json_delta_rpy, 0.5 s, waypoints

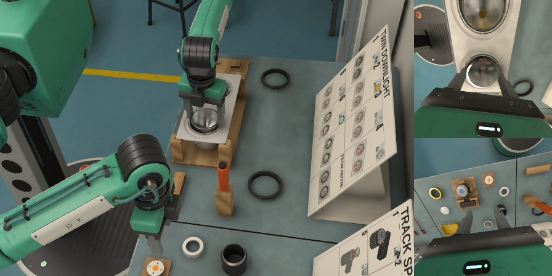R 501 -472 1033, 0 1 -100, 0 100 1, 50. L 491 -43 906, 0 0 -100, 98 -17 0, 74. Base. Camera 738 -957 1868, -18 65 -74, 98 19 -6

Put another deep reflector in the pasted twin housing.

{"right": {"position": {"x": 0.1, "y": 0.0, "z": -0.1}}, "left": {"position": {"x": -1.4, "y": -0.3, "z": -4.3}, "grip": 0.65}, "base": {"forward": 0.0, "left": 0.1, "turn_left": 0.0}}
